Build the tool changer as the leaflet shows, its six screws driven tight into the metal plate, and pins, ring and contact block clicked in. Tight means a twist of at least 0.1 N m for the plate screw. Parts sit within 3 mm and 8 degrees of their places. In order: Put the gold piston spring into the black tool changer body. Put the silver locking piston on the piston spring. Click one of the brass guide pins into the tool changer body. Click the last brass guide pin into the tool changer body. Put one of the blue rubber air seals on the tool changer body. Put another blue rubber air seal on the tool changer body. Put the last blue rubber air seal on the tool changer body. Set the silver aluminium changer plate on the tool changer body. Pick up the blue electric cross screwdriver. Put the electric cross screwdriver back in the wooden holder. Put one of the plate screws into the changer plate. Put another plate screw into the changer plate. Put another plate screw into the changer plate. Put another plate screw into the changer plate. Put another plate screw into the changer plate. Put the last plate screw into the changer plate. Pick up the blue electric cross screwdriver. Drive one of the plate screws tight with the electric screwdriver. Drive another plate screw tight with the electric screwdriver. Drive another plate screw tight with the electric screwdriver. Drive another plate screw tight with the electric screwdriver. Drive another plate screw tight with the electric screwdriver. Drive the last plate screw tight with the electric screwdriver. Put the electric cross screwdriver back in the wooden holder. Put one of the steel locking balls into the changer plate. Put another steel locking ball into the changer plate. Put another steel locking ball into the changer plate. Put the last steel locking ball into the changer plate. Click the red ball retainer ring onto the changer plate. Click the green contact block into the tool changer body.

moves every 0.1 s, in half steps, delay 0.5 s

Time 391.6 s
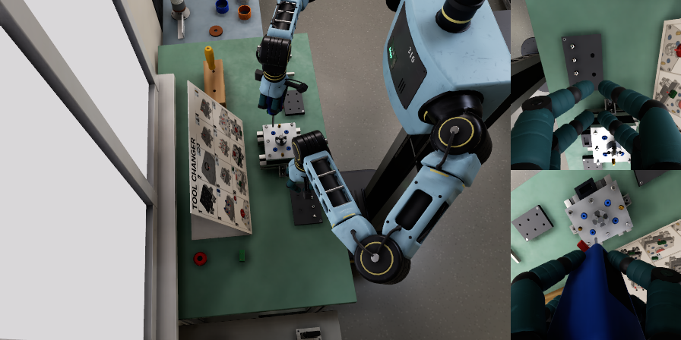C566 R510743409500600498461498408019t520483630i519518630m481517630r481483630e531704480 L530764355501600496400501502003t519510631i519490631m481491631r481510631e561700287

R536532472t498525488i501461474m501462475r501539474
R524528485i501461474m501462475r501539474
R515520494i501461474m501462475r501539474
Ri501461474m501462474r501539474
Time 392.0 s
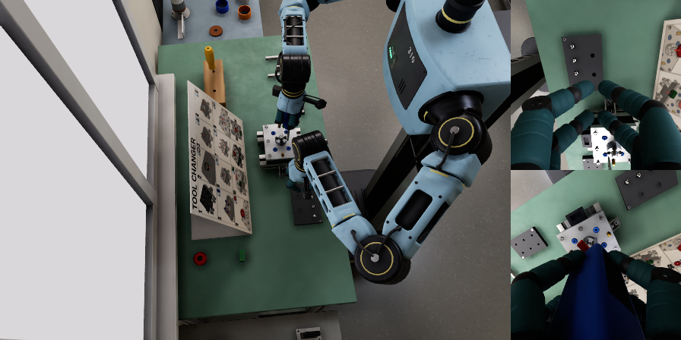C566 R521746397500600498461498408019t520483630i519518630m481517630r481483630e529705472 L530764355500600496400501502003t519510631i519490631m481491631r481510631e561700287

R504502501500500500500i501461474m501462474r501539474
Ri501461474m501462474r501539474
Ri501461474m501462474r501539474
Ri501461474m501462474r501539474
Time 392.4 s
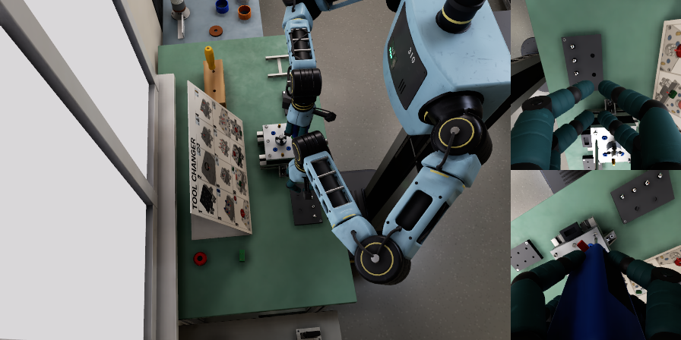C566 R526751393500600498461498408019t519483630i519518630m481517630r481483630e530708468 L530764355500600496400501502003t519510631i519490631m481491631r481510631e561700287

Ri501461474m501462474r501539474
Ri501461474m501462474r501539474
R500496503i502461474m502462474r502539474
Ri502461474m502462474r502539474
R500498503i502461474m502462474r502539474
Ri502461474m502462474r502539474
Ri502461474m502462474r502539474
Ri502461474m502462474r502539474
Ri502461474m502462474r502539474
R503498502i502461474m502462474r502539474
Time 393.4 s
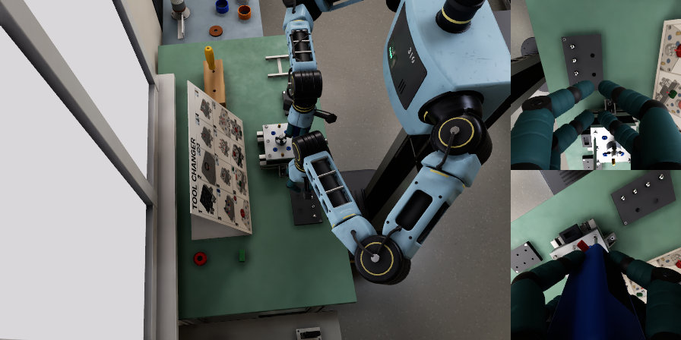C566 R526752393500600498461498408019t519483630i519518630m481517630r481483630e530708468 L530764355500600496400501502003t519510631i519490631m481491631r481510631e561700287

R505500504500500503500i502461474m502462474r502539474
Ri502461474m502462474r502539474
R505500504i502461474m502462474r502539474
R506500502i502461474m502462474r502539474
R506500502502500501500i502461474m502462474r502539474
Rt498524488i502461474m502462474r502539474
Ri502461474m502462474r502539474
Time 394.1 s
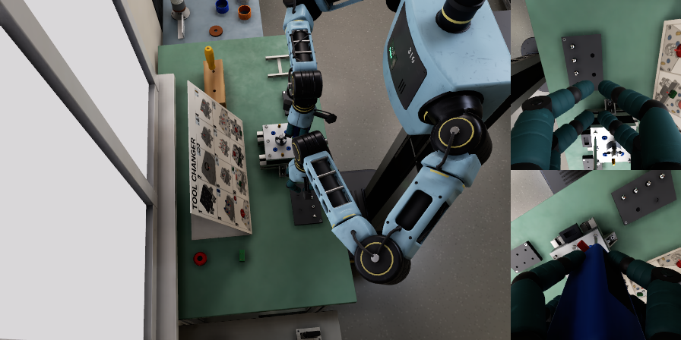C566 R526752394499600498461498408019t519483630i519518630m481517630r481483630e530708468 L530764355500600496400501502003t519510631i519490631m481491631r481510631e561700287

Ri502461474m502462474r502539474
Ri502461474m502462474r502539474
Ri502461474m502462474r502539474
Ri502461474m502462474r502539474
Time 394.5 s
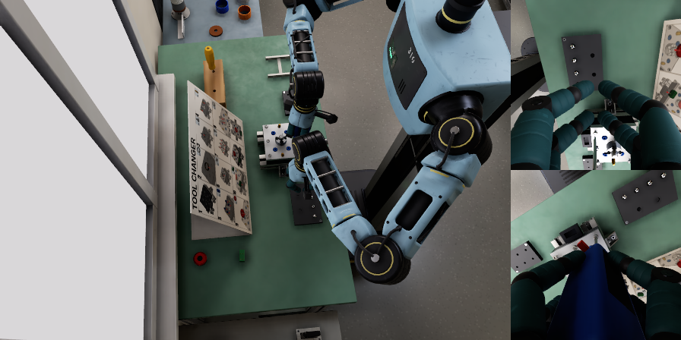C566 R526752394499600499461498408019t519483630i519518630m481517630r481483630e530708468 L530764355500600496400501502003t519510631i519490631m481491631r481510631e561700287

R499498502i502461474m502462475r502539474
Ri502461474m502462475r502539474
Ri502461474m502462475r502539474
Ri502461474m502462475r502539474
Ri502461473m502462474r502539474
Ri502461473m502462474r502539474
Ri502461474m502462475r502539474
Ri502461474m502462475r502539474
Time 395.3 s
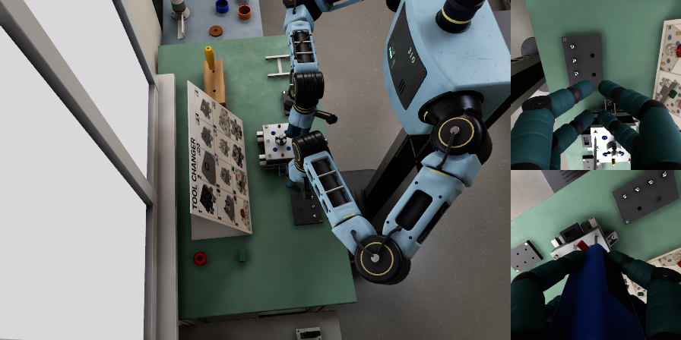C566 R526752394499600499461498408019t519483630i519518630m481517630r481483630e530708468 L530764355500600496400501502003t519510631i519490631m481491631r481510631e561700287

Ri502461474m502462475r502539474
Ri502461474m502462474r502539474
Rt498524489i502461474m502462474r502539474
Ri502461474m502462474r502539474
R502496501i502461474m502462475r502539474
Ri502461474m502462475r502539474
R502494501i502461474m502462475r502539474
Ri502461474m502462475r502539474
Ri502461474m502462474r502539474
Ri502461474m502462474r502539474
Ri502461474m502462475r502539474
Ri502461474m502462475r502539474
Ri502461474m502462475r502539474
Ri502461474m502462475r502539474
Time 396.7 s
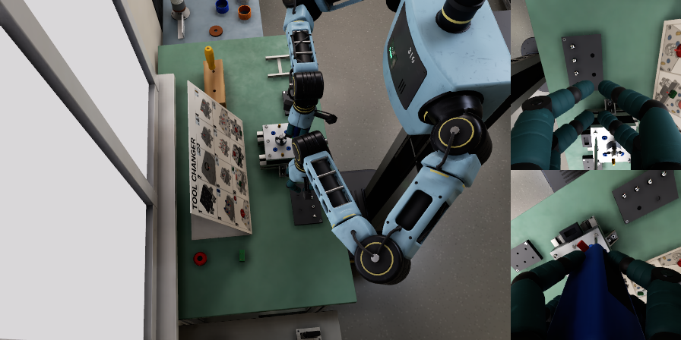C566 R526752394499600499461498408019t519483630i519518630m481517630r481483630e530708468 L530764355500600496400501502003t519510631i519490631m481491631r481510631e561700287

Ri502461474m502462475r502539474
Ri502461474m502462475r502539474
Ri502461474m502462475r502539474
Ri502461474m502462475r502539474
Ri502461474m502462475r502539474
Ri502461473m502462474r502539474
Ri502461473m502462474r502539474
Ri502461473m502462474r502539474
Rt499526486i500461475m500462475
R503498502
R503500502
hold
R502500501
R502500501
R502502501
hold
R503502502
hold
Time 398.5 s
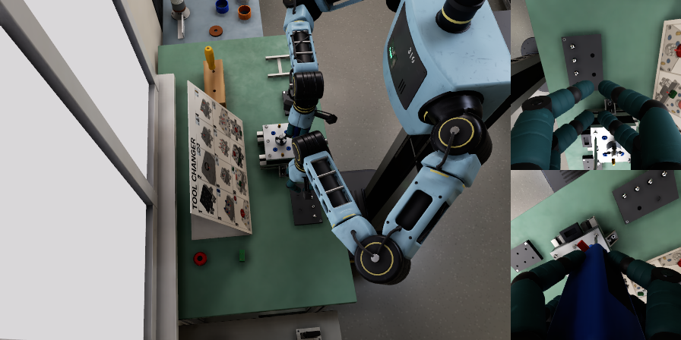C566 R526752394499600499461498408019t520483629i519518630m481517630r481483630e530708468 L530764355500600496400501502003t519510631i519490631m481491631r481510631e561700287

R503502502
hold
R502500501
R502500501
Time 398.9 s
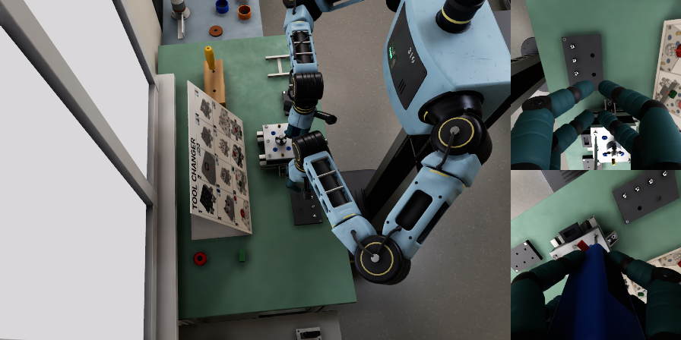C566 R526753394499600499461498408019t520483629i519518630m481517630r481483630e530709468 L530764355500600496400501502003t519510631i519490631m481491631r481510631e561700287

R502502501
hold
hold
hold
